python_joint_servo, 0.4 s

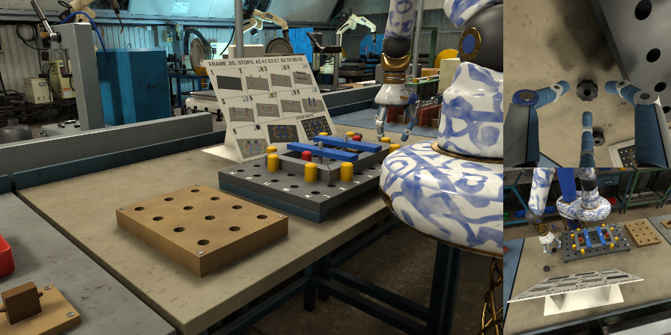R joints 80 42 -14 101 14 40 -87, 55 -477 44, 0 1 -100, 97 -26 0, 62, tips 0 -39 147, 34 19 146, -33 20 147. Torso joints 594. Base. Camera 432 638 298, 2 -96 -29, -100 -1 -2
arm.servo_j([1.397, 0.727, -0.244, 1.755, 0.251, 0.695, -1.516])
arm.gripper.move(0.062)
arm.move_thumb(0.000, -0.039, 0.147)
arm.move_index(0.034, 0.019, 0.146)
arm.move_middle(-0.033, 0.020, 0.147)
torso.move(0.594)
base.move(0.000, 0.000, 0.000)

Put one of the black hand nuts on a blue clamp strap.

arm.servo_j([1.406, 0.763, -0.232, 1.753, 0.260, 0.661, -1.522])
arm.move_index(0.034, 0.020, 0.146)
arm.move_middle(-0.034, 0.020, 0.147)
